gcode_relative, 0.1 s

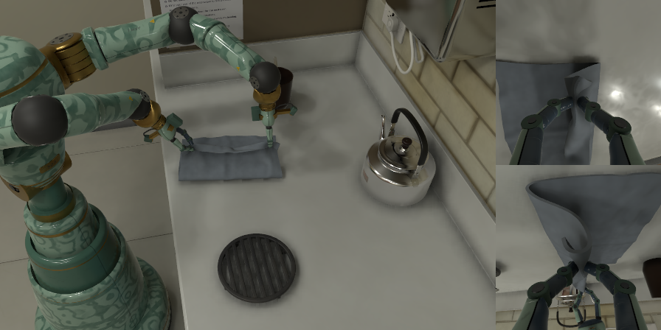R 347 205 80, 49 38 -79, -58 81 3, 2, tips 0 -4 98, 0 9 97. L 497 316 81, 15 -8 -98, 57 -81 16, 1, tips 0 4 97, 0 -8 97. Camera 899 -394 868, -37 57 -73, 84 54 0

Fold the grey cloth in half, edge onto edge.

T1 G91 G1 X-7.4 Y9.5 Z-9.7 A0.5 B-0.4 C0.0 S0.3
T2 G91 G1 X-7.3 Y9.9 Z-9.5 A-1.6 B0.5 C-0.2 S0.0
